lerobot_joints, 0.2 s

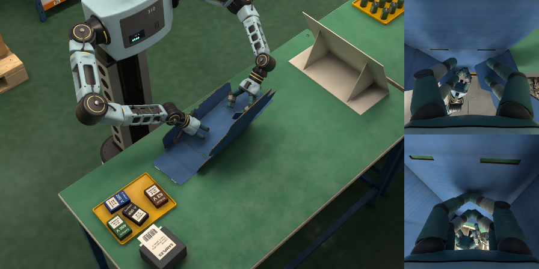R joints 72 34 -109 100 64 -29 -108, 440 13 825, 20 56 -80, -97 -2 -25, 0, tips 18 -7 130, 19 2 128, -19 5 131, -19 -5 131. L joints 27 58 -50 90 -67 55 8, 452 188 846, 9 -76 -64, 99 12 0, 50, tips 19 33 131, 19 -33 131, -19 -32 131, -19 33 131. Torso joints 735. Base. Camera 1423 -817 2500, -46 39 -80, 65 76 -1
{"right_j1.pos": 71.9, "right_j2.pos": 33.7, "right_j3.pos": -109.0, "right_j4.pos": 100.4, "right_j5.pos": 63.6, "right_j6.pos": -28.9, "right_j7.pos": -108.4, "right_grip.pos": 0, "right_thumb_x.pos": 18.4, "right_thumb_y.pos": -6.7, "right_thumb_z.pos": 130.4, "right_index_x.pos": 18.6, "right_index_y.pos": 1.9, "right_index_z.pos": 127.8, "right_middle_x.pos": -18.6, "right_middle_y.pos": 4.8, "right_middle_z.pos": 131.2, "right_ring_x.pos": -18.6, "right_ring_y.pos": -4.5, "right_ring_z.pos": 131.0, "left_j1.pos": 27.4, "left_j2.pos": 57.9, "left_j3.pos": -50.2, "left_j4.pos": 90.3, "left_j5.pos": -67.0, "left_j6.pos": 54.8, "left_j7.pos": 8.0, "left_grip.pos": 45, "left_thumb_x.pos": 18.7, "left_thumb_y.pos": 33.1, "left_thumb_z.pos": 131.2, "left_index_x.pos": 18.6, "left_index_y.pos": -33.0, "left_index_z.pos": 131.0, "left_middle_x.pos": -18.6, "left_middle_y.pos": -32.4, "left_middle_z.pos": 131.3, "left_ring_x.pos": -18.6, "left_ring_y.pos": 33.5, "left_ring_z.pos": 130.9, "t1.pos": 734.6, "forward.pos": 0.0, "left.pos": 0.0, "turn_left.pos": 0.0}

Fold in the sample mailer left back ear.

{"right_j1.pos": 71.2, "right_j2.pos": 33.0, "right_j3.pos": -109.5, "right_j4.pos": 98.6, "right_j5.pos": 64.8, "right_j6.pos": -27.8, "right_j7.pos": -109.8, "right_grip.pos": 0, "right_thumb_x.pos": 18.6, "right_thumb_y.pos": 19.1, "right_thumb_z.pos": 114.8, "right_index_x.pos": 18.6, "right_index_y.pos": -29.8, "right_index_z.pos": 103.9, "right_middle_x.pos": -18.6, "right_middle_y.pos": -32.3, "right_middle_z.pos": 101.5, "right_ring_x.pos": -18.6, "right_ring_y.pos": 32.0, "right_ring_z.pos": 101.4, "left_j1.pos": 27.4, "left_j2.pos": 58.2, "left_j3.pos": -50.0, "left_j4.pos": 89.7, "left_j5.pos": -66.5, "left_j6.pos": 55.4, "left_j7.pos": 7.4, "left_grip.pos": 45, "left_thumb_x.pos": 18.7, "left_thumb_y.pos": 32.9, "left_thumb_z.pos": 131.6, "left_index_x.pos": 18.6, "left_index_y.pos": -33.3, "left_index_z.pos": 131.0, "left_middle_x.pos": -18.6, "left_middle_y.pos": -32.7, "left_middle_z.pos": 131.3, "left_ring_x.pos": -18.6, "left_ring_y.pos": 34.9, "left_ring_z.pos": 131.1, "t1.pos": 733.7, "forward.pos": 0.0, "left.pos": 0.1, "turn_left.pos": 0.0}
